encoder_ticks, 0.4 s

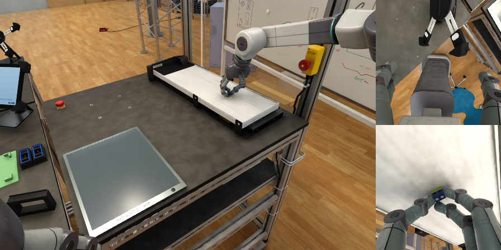R joints 17 107 -44 58 -58 53 116, 394 -882 86, 23 -26 -94, 93 34 13, 4, tips 0 -13 145, 12 16 147, -12 0 143. L joints 119 13 -82 72 -73 109 -27, 489 -26 341, 0 0 -100, 0 -100 0, 126, tips 0 75 145, 12 -74 147, -12 -74 147. Torso joints 255. Camera 379 -23 545, 18 -79 -59, -98 -20 -4
2242,3269,1548,2706,1389,2652,3369,4,0,-13,145,12,16,147,-12,0,143,3398,2199,1119,2869,1220,3284,1745,126,0,75,145,12,-74,147,-12,-74,147,255

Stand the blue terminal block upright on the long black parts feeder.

2240,3267,1549,2706,1387,2652,3369,7,0,-15,145,12,17,147,-12,2,143,3398,2199,1119,2869,1219,3284,1745,126,0,75,145,12,-74,147,-12,-74,147,255
